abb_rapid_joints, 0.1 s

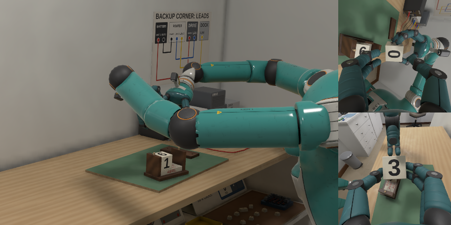R joints 75 86 -48 99 -38 51 -151, 546 -192 180, 20 84 -51, 97 -26 -5, 40, tips 0 -29 145, 12 28 146, -12 28 147. L joints 102 27 -47 59 -63 74 -55, 561 -139 205, -24 -81 -54, -9 -53 84, 61, tips 0 40 145, 12 -38 146, -12 -38 146. Torso joints 404. Camera 208 1465 564, 19 -96 -21, -98 -20 5
T_ROB_R: MoveAbsJ [74.8,85.7,-48.3,98.7,-38.1,51.4,-150.8], vmax, fine, tool0;
T_ROB_R: g_MoveTo 39.7;
T_ROB_R: Set_thumb [0.0,-28.6,145.0];
T_ROB_R: Set_index [11.5,28.2,146.2];
T_ROB_R: Set_middle [-11.5,28.2,146.5];
T_ROB_L: MoveAbsJ [101.6,27.5,-47.0,59.2,-63.2,74.0,-55.4], vmax, fine, tool0;
T_ROB_L: g_MoveTo 61.1;
T_ROB_L: Set_thumb [0.0,39.9,145.2];
T_ROB_L: Set_index [11.5,-38.3,146.3];
T_ROB_L: Set_middle [-11.5,-38.3,146.3];
Set_torso [403.7];

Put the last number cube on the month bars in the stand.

T_ROB_R: MoveAbsJ [74.9,85.7,-48.3,98.8,-38.1,51.4,-150.7], vmax, fine, tool0;
T_ROB_R: g_MoveTo 25.0;
T_ROB_R: Set_thumb [0.0,-14.7,141.2];
T_ROB_R: Set_index [11.5,16.3,143.3];
T_ROB_R: Set_middle [-11.5,16.7,143.8];
T_ROB_L: MoveAbsJ [100.9,25.4,-48.0,59.5,-64.4,71.4,-54.6], vmax, fine, tool0;
T_ROB_L: g_MoveTo 61.7;
T_ROB_L: Set_thumb [0.0,40.5,145.2];
T_ROB_L: Set_index [11.5,-38.4,146.3];
T_ROB_L: Set_middle [-11.5,-38.6,146.3];
